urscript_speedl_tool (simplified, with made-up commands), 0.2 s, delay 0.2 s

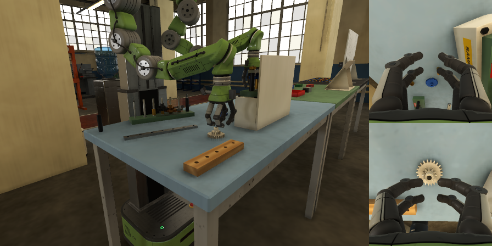R 127 215 711, 0 100 0, 67 0 75, 25, tips 19 -20 131, 18 21 131, -18 20 131, -18 -21 131. L 373 113 1150, 0 100 0, 39 0 -92, 30, tips 18 23 147, 18 -23 147, -18 -23 147, -18 23 147. Base. Camera 1118, -1 27 96, 100 3 0

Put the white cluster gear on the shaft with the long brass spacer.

right: speedl(in_tool([0.000, -0.006, 0.034, -0.01, 0.01, 0.27]), a=5)
right: rq_move(205)
right: set_thumb([0.000, 0.000, 0.000])
right: set_index([0.000, 0.000, 0.000])
right: set_middle([0.000, 0.000, 0.000])
right: set_ring([0.000, 0.000, 0.000])
left: speedl(in_tool([0.000, 0.000, 0.000, 0.00, 0.00, 0.00]), a=5)
left: rq_move(195)
left: set_thumb([0.000, 0.000, 0.000])
left: set_index([0.000, 0.000, 0.000])
left: set_middle([0.000, 0.000, 0.000])
left: set_ring([0.000, 0.000, 0.000])
set_base([0.000, 0.000, 0.00])
